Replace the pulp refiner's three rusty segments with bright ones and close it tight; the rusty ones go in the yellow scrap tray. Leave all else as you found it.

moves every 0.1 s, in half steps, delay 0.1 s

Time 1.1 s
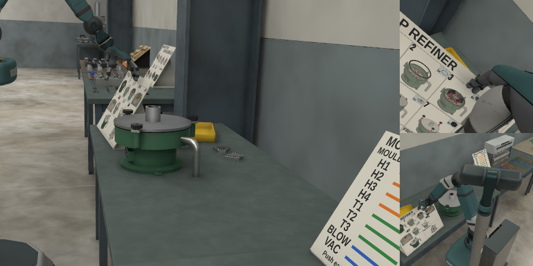C514 R420555726500600501596500529096t515488623i521606624m504606625e337438695

hold
B500500498
B499500493
B498500486
B497500479
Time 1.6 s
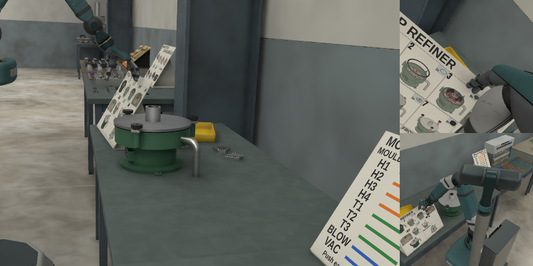C514 R420555724500600501596500528096t515488623i521606624m504606625e337438695

B496500472
R501500499 B494500465
B493500459
B493500452
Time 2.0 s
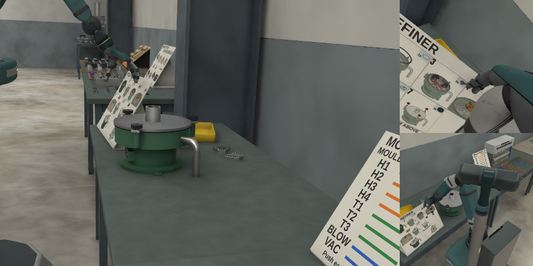C514 R422555712500600501598500520096t515488623i521606624m504606625e336438690

R499500499 B492500447
B491500441
B490501436
R500498497 B489501430
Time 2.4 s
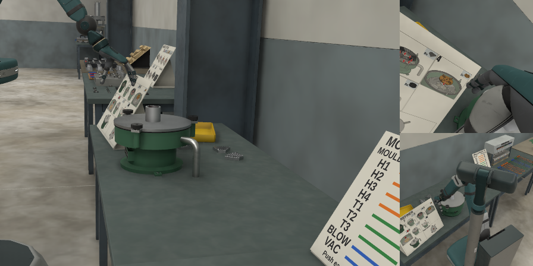C514 R422555689500600501600500504096t515488623i521606624m504606625e334438682

B489501427
B488501423
B488501420
B487501417
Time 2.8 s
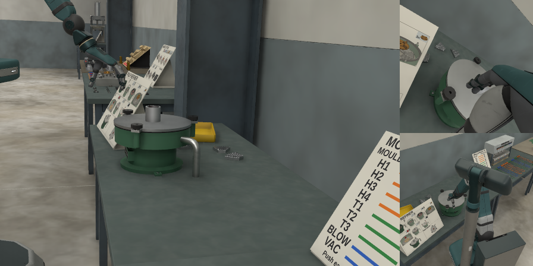C514 R416555659500600501598500483096t515488623i521606624m504606625e329437671

B487501414
B486501412
B486501411
B486501411
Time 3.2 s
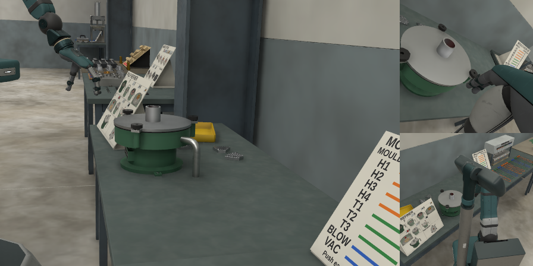C514 R402555627500600501591500459096t515488623i521606624m504606625e321438660

B487501410
B487501411
B487501412
B486501414
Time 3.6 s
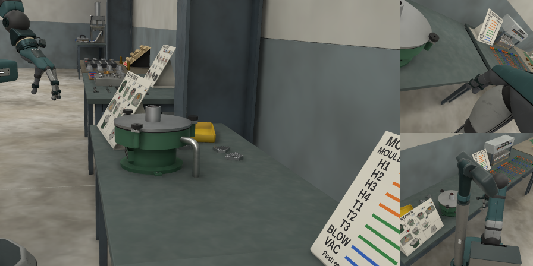C514 R379555598500600501578500437096t515488623i521606624m504606625e309438651

B487501416
B488501420
B488501423
B488501427
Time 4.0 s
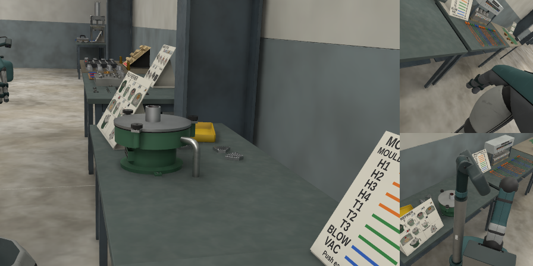C514 R352555578501600501561500420096t515488623i521606624m504606625e296438646

B489501431
B490501435
B491501440
R500500500 B492501446
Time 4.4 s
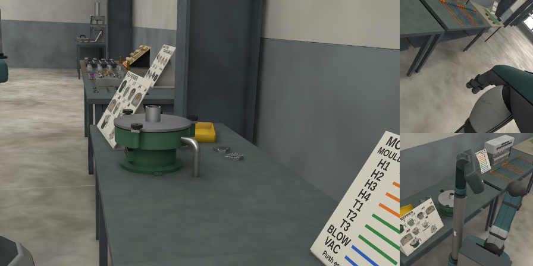C514 R326555566501600500544500410096t515488623i521606624m504606625e285437644

B493501453
B494501459
R500500500 B495501465
B495501471
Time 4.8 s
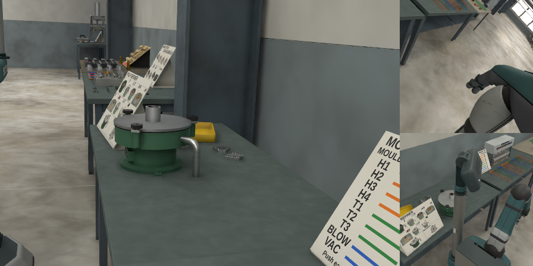C514 R308555561501600500531500405096t515488623i521606624m504606625e277437643

R500500500 B496501478
R501500502 B498501486
R503500500 B499500493
B502500499
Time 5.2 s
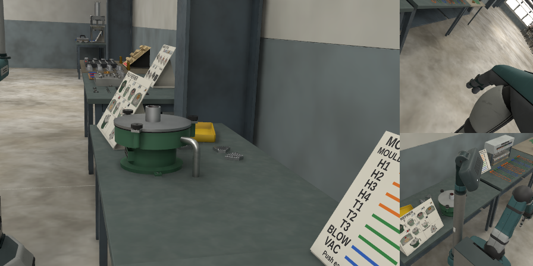C514 R300555560501600500526500403096t515488623i521606624m504606625e273437644

B507501504
B515501509
B523501512
B531501515
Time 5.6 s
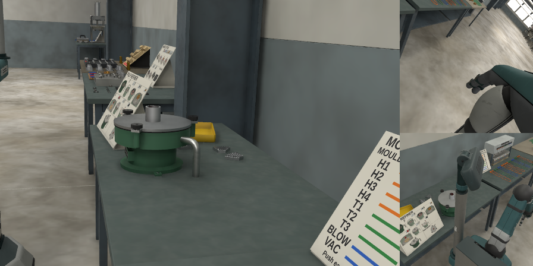C514 R305555557501600500528500404096t515488623i521606624m504606625e274438641

B538501519
B545501524
B551501528
B557502533
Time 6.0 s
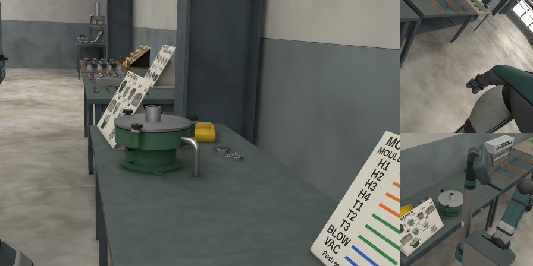C514 R318555545501600500534500406096t515488623i521606624m504606625e282438628

R502502499 B561502536
R503500500 B565502538
B569502540
B572503543
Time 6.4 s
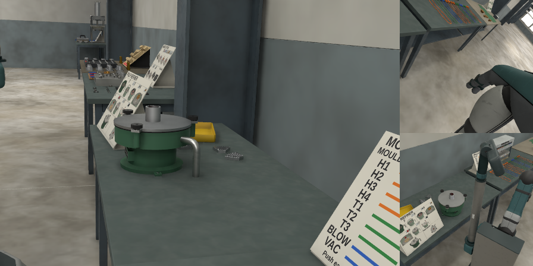C514 R342555527501600500544500410096t515488623i521606624m504606625e296438607

B574503545
B576503545
B575503544
B575503545
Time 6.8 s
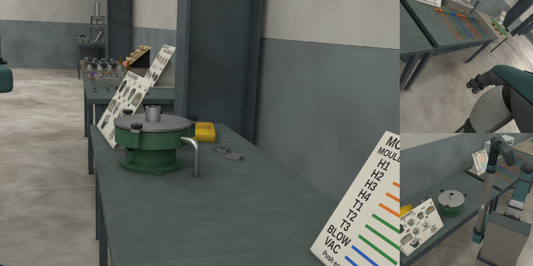C514 R373555510501600501556500417096t515488623i521606624m504606625e317438584

B573503545
B570503543
B568503541
B564503538
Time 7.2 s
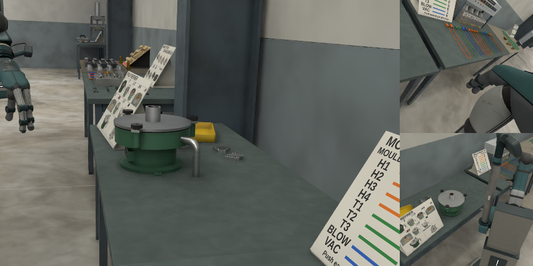C514 R405555498501600501566500425096t515488623i521606624m504606625e340438563

B560502535
B554502531
B548502528
B542501525
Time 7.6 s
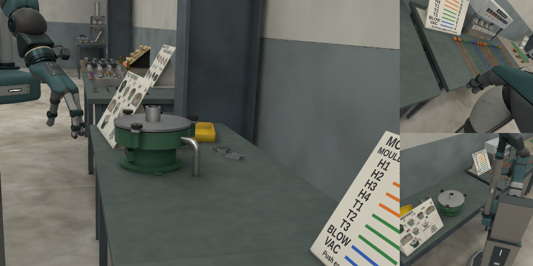C514 R432555491501600501573500432096t515488623i521606624m504606625e361438549

B535501519
R498500500 B528501515
B520501510
B512501505
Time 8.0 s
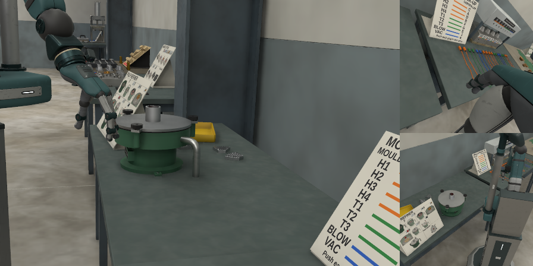C514 R447555488500600501577500436096t515488623i521606624m504606625e375438541

B505500502
R498498500
hold
hold
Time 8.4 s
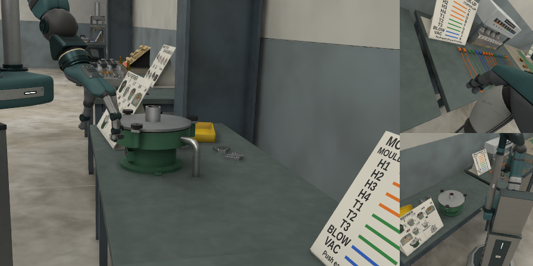C514 R449555487501600501577500436096t515488623i521606624m504606625e378438539

B500500500
E506500
E523499
E548498
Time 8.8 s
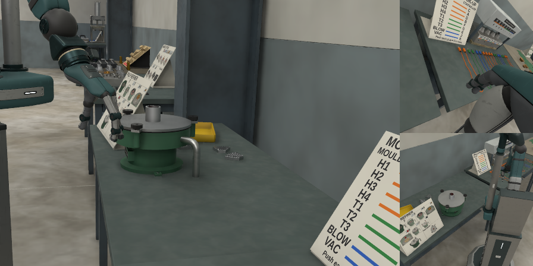C514 R449555487501600501577500436096t515488623i521606624m504606625e378438539

E578497
E606497
E631496
E651495
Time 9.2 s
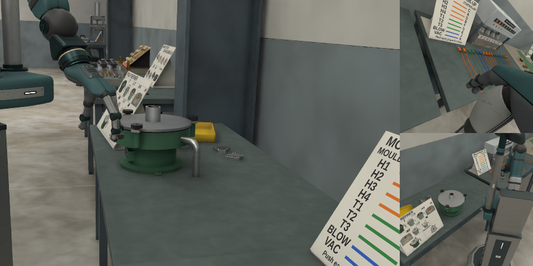C514 R449555487501600501577500436096t515488623i521606624m504606625e378438539

E666494
E675494
E677494
E673494
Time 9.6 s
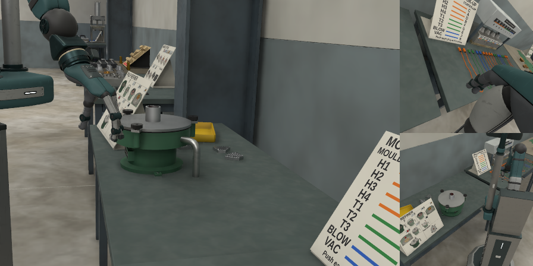C514 R449555487501600501577500436096t515488623i521606624m504606625e378438539

E662494
E646495
E623496
E597497
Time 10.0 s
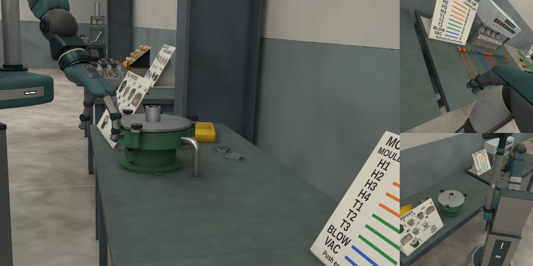C514 R449555487501600501577500436096t515488623i521606624m504606625e378438539

E566498
hold
hold
hold
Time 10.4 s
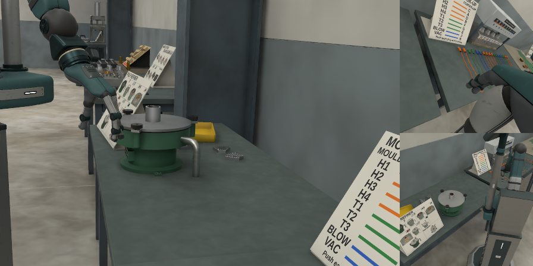C514 R449555487501600501577500436096t515488623i521606624m504606625e378438539

hold
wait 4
Ri498500500m500487500
Ri496500500m500461491
Ri495500500m501444468
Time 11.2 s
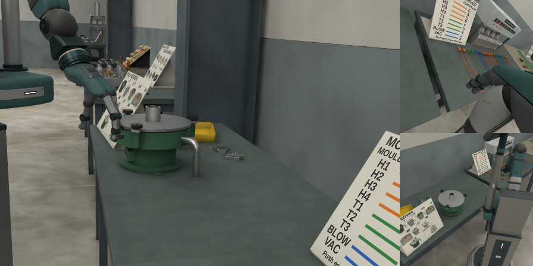C514 R449555487501600501577500436096t515488623i521606624m504603625e378438539

Rm502455454
Ri498500500m502478461
hold
Rm500499493
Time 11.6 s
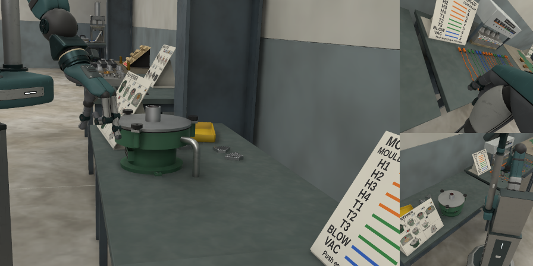C514 R449555487501600501577500436072t515488623i516604624m506545581e378438539

hold
R500500506t500501500i500499500m500500499
R500502519500496500500
R502504540500492500500t500505501i500496501
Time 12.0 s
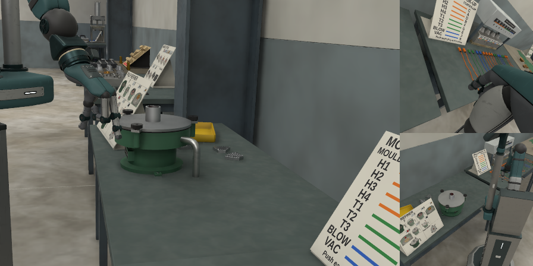C514 R449555487501600501577500437071t515488623i516605624m506544575e378437539

R503506570500486500500t500502501i500498501
R506508596500480500500t500504501i500496501
R504512614500476500500
R504516623500474500500t500504501i500496501
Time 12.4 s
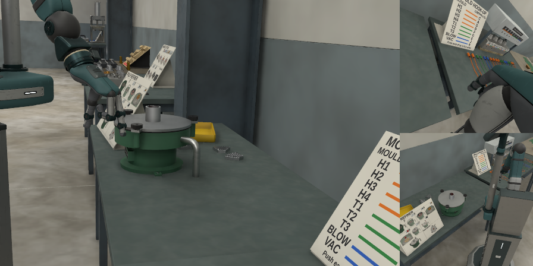C514 R450557500501600500583500444066t515491624i516602625m506544574e377436544

R503516626500472500500t500516502i500485502m500500498
R502514630500470500500t500505500i500495500m500500499
R503516631502468501500m500500501
R505516631501468503500t500498499i500502499m500500501
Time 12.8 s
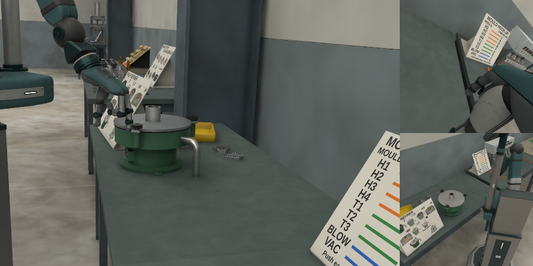C514 R450560525501600500592499462049t515503626i516590627m506544573e376434551

R505516631502466501500t500502499i500497499
R505514631500466500500
R506514630500466500500t499504500i499496500
R508514630502466501500t499505500i499494500
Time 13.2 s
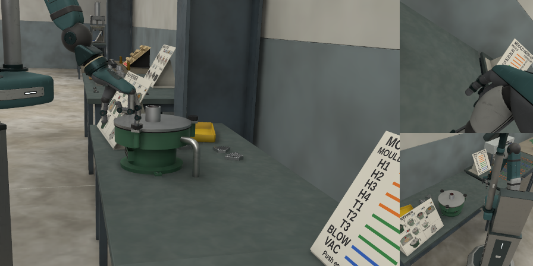C514 R450563550500600499599500484049t516503624i516589625m506544574e377434558

R511514633502464501500t500505500i500494500
R512512636502464501500t500509500i500495500
R510510637502466501500t500504500i500495500
R505510631503468499500t500504500i500495500
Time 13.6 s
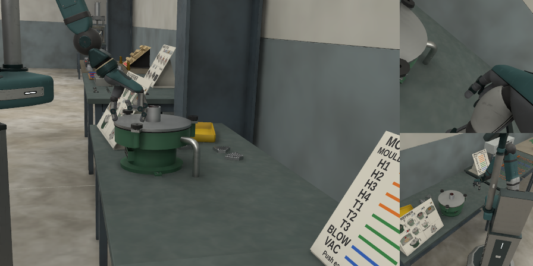C514 R452565575500600499600501510040t515509624i515583625m506544574e382435565

R503514620503470499500t500503500i500495500
R502514603502476501500i500496500
R500510580502482501500t500503500
R500504554503490499500t500504500
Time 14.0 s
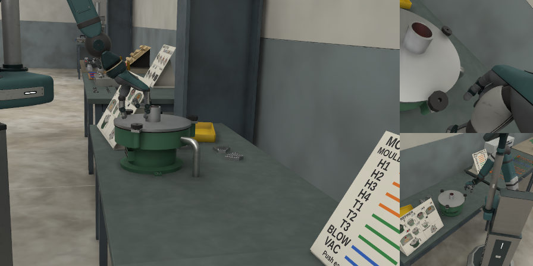C514 R453568598500600499596501530032t515513624i515577625m506544574e386438574

R499500529t500502500i500497500
R498500512502498501500t501510499i501489499m500500498
Rt500502500i500498500m500499500
R499500502500500500500i500503500m500500501
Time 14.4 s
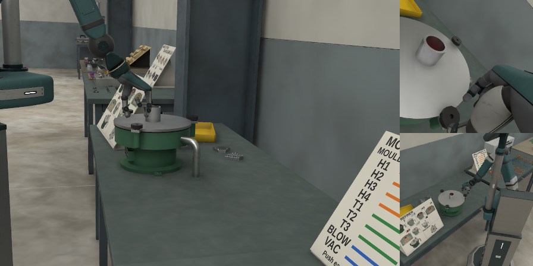C514 R453569605500600500594500534025t515518624i515573625m506544574e387439577

Rm500500501
hold
Rt500499500
hold
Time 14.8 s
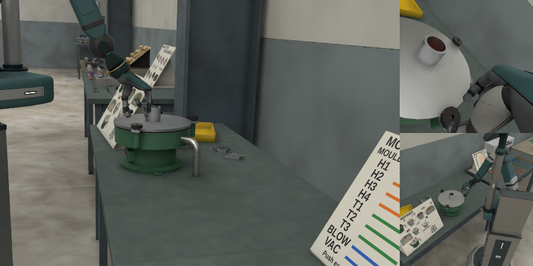C514 R453569605500600500594500534027t515518624i515576625m506543574e387439577

hold
R499508497
R495518496
R495528494
R497532497
R499530497
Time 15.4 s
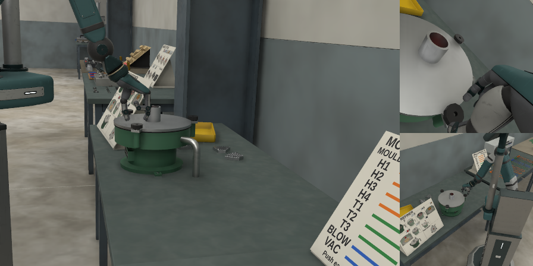C514 R453572604500600500594500534027t515518624i515576625m506543574e389441577

R498524493500502500500
R492514464500508500500
R486506445500512500500
R478502476500504500500
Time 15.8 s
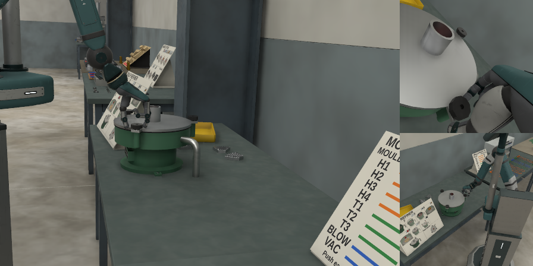C514 R452577602500600500595500532027t515518624i515576625m506543574e393443578

R475502526500490500500
R476502557500484500500
R479504569500482500500
R511504560i503486500
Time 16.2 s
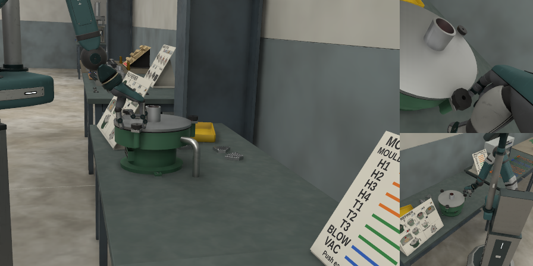C514 R449577602500600500594500534033t515518624i512587625m506543574e392442578

R550502541i502487500
R558500501499504502500i501496500
R540498464500512500500i500501500
R526498443500516500500i499504501
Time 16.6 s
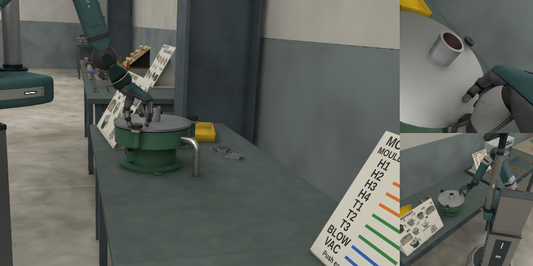C514 R455578610500600500593500538026t517517625i516571625m506543574e395445582

R521500438501516498500t492505499i499503500
R488500446501510498500t491510499
R446500464t495510499
R439496502500494500500t500503500
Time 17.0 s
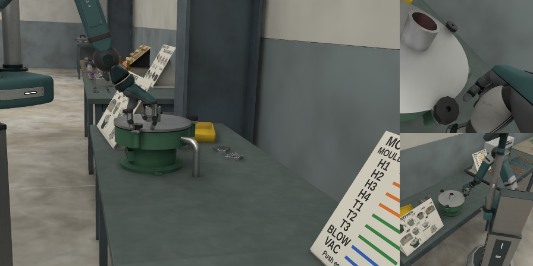C514 R457578599500600500596500528028t514516624i515575625m506543574e396444577

R459498538500486500500t502499500
R475500559499482502500
R479500567499482502500i503492500
R511498560499488502500i503488500
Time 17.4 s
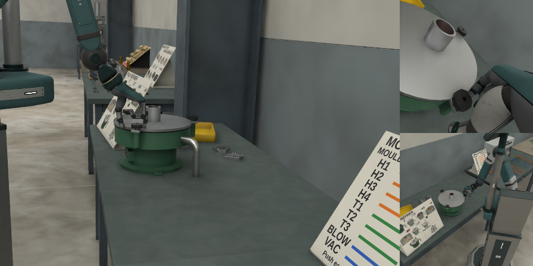C514 R449577603500600500594500535031t515518624i512586625m506543574e392442579

R554498542500496500500i502489500
R562498502502506501500i500498500
R540498464500512500500i500501500
R525498441500516500500i499503500
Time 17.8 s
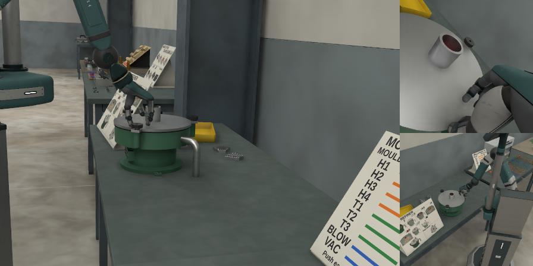C514 R456577611500600500593501538026t516517624i516573625m506543574e395445582

R518500434501516498500t491504500
R488502444501510498500t490510500
R447502462t492512499
R437500501498494499500t498504500
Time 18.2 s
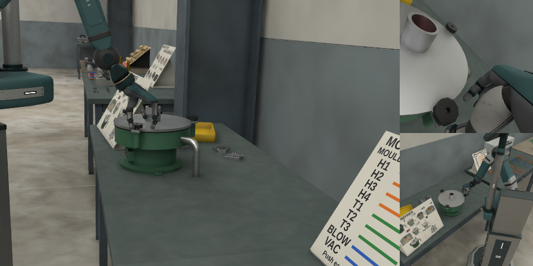C514 R458577599500600500596500528030t515515624i515576625m506543574e395444577

R455498536500486500500t501500500
R476502557499482502500
R480502565499482502500i503492500
R512502556i504488500
